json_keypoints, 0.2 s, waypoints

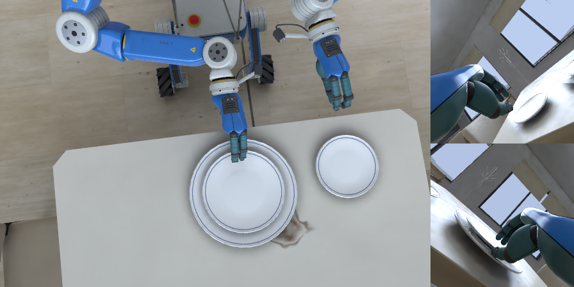R 634 -2 790, 72 0 -69, 69 0 72, 16, tips 15 31 124, 21 62 125, 4 61 126. L 558 220 851, 75 16 -64, -63 -13 -77, 14, tips 15 -32 124, 21 -61 125, 4 -61 125. Base. Camera 723 -72 1768, -12 2 -99, 13 99 1
{"right": {"points": [547.9, -1.5, 873.8, 621.7, -1.8, 777.5, 646.6, -1.8, 803.4], "thumb": [14.6, 30.6, 124.3], "index": [20.7, 61.7, 125.3], "middle": [3.8, 61.5, 125.7]}, "left": {"points": [467.8, 200.7, 928.6, 547.1, 217.5, 838.5, 568.4, 221.8, 864.3], "thumb": [15.0, -32.3, 124.3], "index": [21.0, -60.9, 125.2], "middle": [4.2, -61.2, 125.1]}, "base": [0.0, 0.0, 0.000]}

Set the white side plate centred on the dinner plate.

{"right": {"points": [543.3, -1.1, 875.5, 617.3, -1.5, 779.3, 641.9, -1.5, 804.9], "thumb": [14.5, 31.1, 124.1], "middle": [3.9, 61.4, 125.7]}, "left": {"points": [467.8, 200.6, 928.6, 546.9, 217.4, 838.3, 568.5, 221.7, 864.5], "thumb": [14.9, -31.8, 123.9], "index": [21.0, -61.1, 125.3], "middle": [4.2, -60.4, 125.1]}, "base": [-0.1, 0.1, 0.000]}
